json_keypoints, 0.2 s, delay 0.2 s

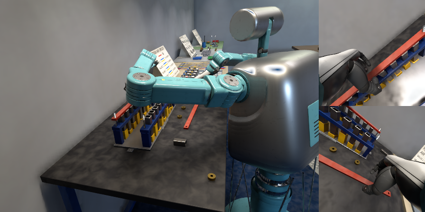R 458 4 87, -4 7 -100, 90 44 0, 28, tips 15 17 124, 15 76 126, 6 44 74. L 541 372 151, 5 -12 -99, -83 -55 3, 26, tips 17 -18 106, 17 -75 108, 6 -44 73. Base. Camera -343 810 502, 77 -50 -39, -57 -82 -8
{"right": {"points": [462.5, -3.8, 206.6, 436.5, -6.2, 87.1, 479.6, 14.8, 86.9], "thumb": [15.4, 17.0, 124.0], "index": [15.1, 76.1, 125.7], "middle": [6.3, 43.8, 74.0]}, "left": {"points": [535.2, 386.5, 270.0, 521.6, 359.4, 151.6, 559.9, 384.9, 150.3], "thumb": [16.6, -18.5, 106.5], "index": [16.6, -75.3, 107.5], "middle": [6.4, -43.7, 73.5]}, "base": [0.0, 0.0, 0.000]}

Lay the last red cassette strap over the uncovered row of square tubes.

{"right": {"points": [453.9, 51.6, 169.4, 428.2, 46.8, 49.9, 467.2, 74.2, 49.9], "thumb": [15.3, 17.0, 124.0], "index": [15.1, 75.9, 125.7], "middle": [6.3, 43.5, 73.8]}, "left": {"points": [526.6, 316.0, 334.3, 505.7, 304.1, 214.3, 550.1, 322.5, 214.4], "thumb": [16.1, -17.3, 106.5], "index": [16.7, -76.3, 107.5], "middle": [6.4, -43.7, 73.6]}}
